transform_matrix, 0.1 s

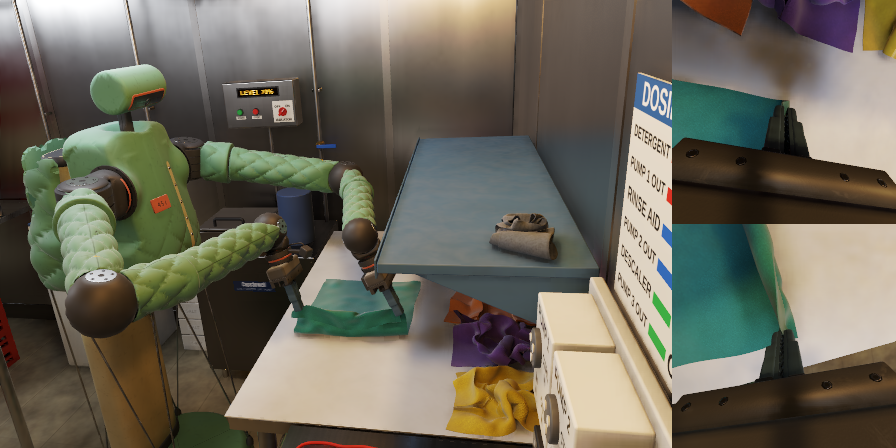R 611 -184 977, 31 -11 -94, 2 -99 12, 2. L 863 -155 970, 44 -10 -89, 2 -99 12, 3. Base. Camera 1105 -1336 1646, -29 89 -34, 96 28 -8
right matrix: 0.950 0.022 0.311 0.611 0.059 -0.992 -0.111 -0.184 0.306 0.124 -0.944 0.977; gripper: 0.002
left matrix: 0.899 0.020 0.437 0.863 0.070 -0.993 -0.099 -0.155 0.432 0.119 -0.894 0.970; gripper: 0.003
base: 0.000 0.000 0.000

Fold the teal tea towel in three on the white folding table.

right matrix: 0.951 0.003 0.309 0.609 0.054 -0.986 -0.156 -0.156 0.305 0.165 -0.938 0.978; gripper: 0.000
left matrix: 0.901 -0.015 0.434 0.864 0.054 -0.988 -0.146 -0.132 0.431 0.155 -0.889 0.971; gripper: 0.000
